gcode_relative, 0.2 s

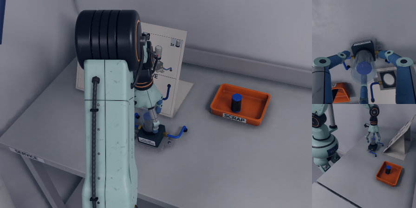R 428 172 98, 0 0 -100, 65 76 0, 77, tips 0 -47 147, 40 23 146, -40 23 147. Base. Camera -215 -246 917, 61 37 -70, 43 -90 -10

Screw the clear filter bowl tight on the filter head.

G91 G1 X0.0 Y0.0 Z0.0 A0.0 B0.0 C23.6 S77.0
